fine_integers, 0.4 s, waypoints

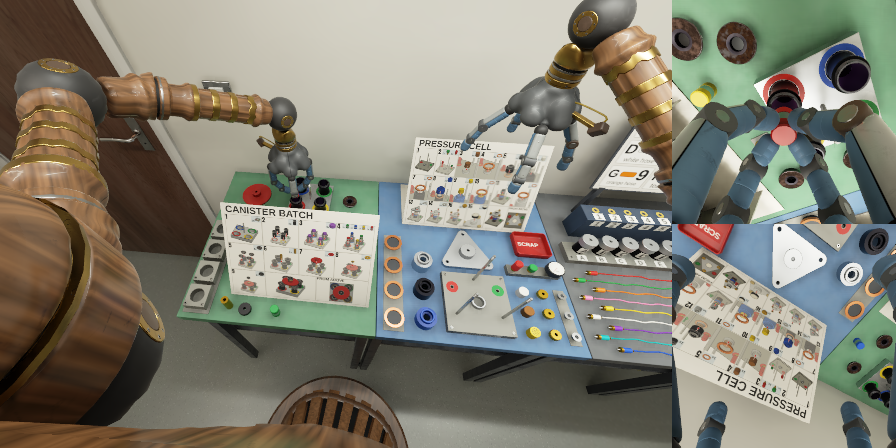R 750 -214 1236, 0 0 -100, 0 100 0, 195, tips 0 -110 179, 109 0 179, 0 109 179, -109 0 179. L 693 362 978, 0 0 -100, 88 48 0, 19, tips 0 19 178, 19 0 179, 0 -20 178, -20 0 178. Base. Camera 108 23 1718, 54 18 -82, 31 -95 0
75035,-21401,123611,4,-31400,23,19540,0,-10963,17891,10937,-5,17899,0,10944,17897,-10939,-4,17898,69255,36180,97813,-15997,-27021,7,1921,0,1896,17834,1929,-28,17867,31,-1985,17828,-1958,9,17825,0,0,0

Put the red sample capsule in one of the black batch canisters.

75058,-21424,123576,6,-31390,19,19540,0,-10955,17894,10935,-12,17901,0,10935,17901,-10935,-12,17901,69277,36228,95781,-15991,-27036,-15,477,0,1037,17386,546,-15,17142,36,-637,17097,-589,4,17128,-10,9,2
